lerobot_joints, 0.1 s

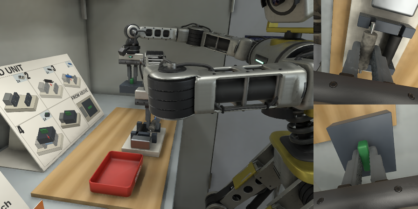R joints 103 35 -101 63 -79 92 -63, 565 -265 151, 0 0 -100, 100 0 0, 13. L joints 85 19 -86 97 86 -93 -12, 417 25 75, 0 0 -100, 100 0 0, 19. Torso joints 340. Base. Camera 308 673 376, 14 -93 -33, -99 -16 3
{"right_j1.pos": 102.9, "right_j2.pos": 35.2, "right_j3.pos": -100.7, "right_j4.pos": 62.9, "right_j5.pos": -79.1, "right_j6.pos": 91.8, "right_j7.pos": -63.1, "right_grip.pos": 12, "left_j1.pos": 85.2, "left_j2.pos": 19.3, "left_j3.pos": -86.0, "left_j4.pos": 97.3, "left_j5.pos": 85.8, "left_j6.pos": -93.0, "left_j7.pos": -12.2, "left_grip.pos": 17, "t1.pos": 339.7, "forward.pos": 0.0, "left.pos": 0.0, "turn_left.pos": 0.0}

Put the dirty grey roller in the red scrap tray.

{"right_j1.pos": 102.9, "right_j2.pos": 35.2, "right_j3.pos": -100.7, "right_j4.pos": 63.0, "right_j5.pos": -79.1, "right_j6.pos": 91.8, "right_j7.pos": -63.0, "right_grip.pos": 0, "left_j1.pos": 85.4, "left_j2.pos": 19.3, "left_j3.pos": -85.8, "left_j4.pos": 97.4, "left_j5.pos": 85.9, "left_j6.pos": -93.2, "left_j7.pos": -12.2, "left_grip.pos": 0, "t1.pos": 339.8, "forward.pos": -0.2, "left.pos": 0.0, "turn_left.pos": 0.0}
